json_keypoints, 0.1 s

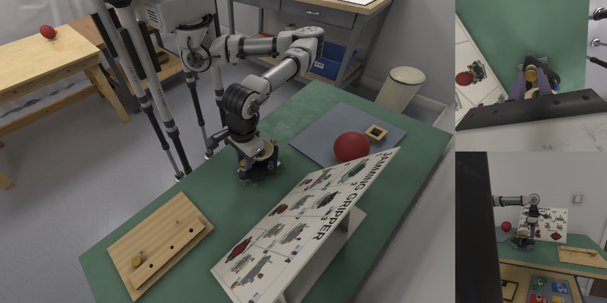R 609 -151 103, 0 1 -100, -100 8 0, 24. Base. Camera 887 -409 618, -51 38 -77, 67 73 -9
{"arm": {"points": [608.4, -151.5, 222.6, 630.4, -152.6, 102.6, 586.8, -149.2, 102.6]}, "base": [0.0, 0.0, 0.000]}

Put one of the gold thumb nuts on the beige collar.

{"arm": {"points": [608.1, -152.3, 221.7, 622.6, -161.3, 101.7, 594.5, -142.3, 101.7]}, "base": [-0.2, -0.2, 0.000]}
